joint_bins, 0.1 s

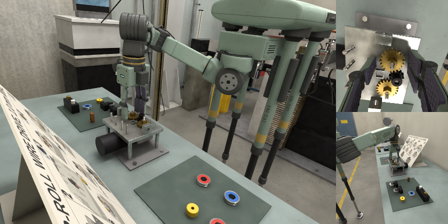R joints 66 107 -74 111 -69 98 127, 655 -51 105, 0 0 -100, -98 -22 0, 52. Torso joints 618. Base. Camera 958 459 390, -60 -68 -43, -77 63 9

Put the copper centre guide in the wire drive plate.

128 131 132 124 131 132 124 103 128 128 128 128
